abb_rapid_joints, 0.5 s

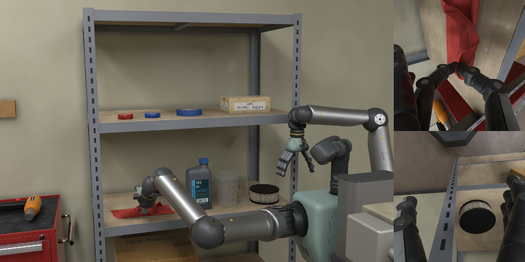R joints 169 3 -106 91 -85 79 80, 303 36 189, 0 0 -100, 0 100 0, 126, tips 0 -75 145, 23 74 147, 0 74 147, -23 74 147. L joints 76 120 -52 102 -58 20 86, 413 681 68, 81 5 -58, -58 4 -81, 0, tips 0 6 144, 23 -86 142, 0 -6 148, -23 -78 145. Torso joints 504. Camera -1202 902 623, 95 -27 -15, -27 -96 -1
T_ROB_R: MoveAbsJ [169.1,2.7,-105.7,90.7,-84.6,78.8,79.6], vmax, fine, tool0;
T_ROB_R: g_MoveTo 126.1;
T_ROB_R: Set_thumb [0.0,-75.3,145.1];
T_ROB_R: Set_index [23.0,73.6,146.7];
T_ROB_R: Set_middle [0.0,73.6,146.7];
T_ROB_R: Set_ring [-23.0,73.6,146.7];
T_ROB_L: MoveAbsJ [76.4,120.3,-51.9,101.5,-58.3,19.5,86.3], vmax, fine, tool0;
T_ROB_L: g_MoveTo 0.0;
T_ROB_L: Set_thumb [0.0,5.6,144.2];
T_ROB_L: Set_index [23.0,-85.6,142.2];
T_ROB_L: Set_middle [0.0,-6.3,147.8];
T_ROB_L: Set_ring [-23.0,-77.6,144.9];
Set_torso [504.2];

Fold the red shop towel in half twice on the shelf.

T_ROB_R: MoveAbsJ [169.3,2.5,-106.0,90.5,-84.6,79.1,79.3], vmax, fine, tool0;
T_ROB_L: MoveAbsJ [50.9,112.0,-22.0,91.3,-69.9,11.1,84.8], vmax, fine, tool0;
T_ROB_L: g_MoveTo 0.4;
T_ROB_L: Set_thumb [0.0,-18.7,129.5];
T_ROB_L: Set_index [23.0,-88.7,139.9];
T_ROB_L: Set_middle [0.0,34.1,118.4];
T_ROB_L: Set_ring [-23.0,-77.7,144.8];
Set_torso [503.3];
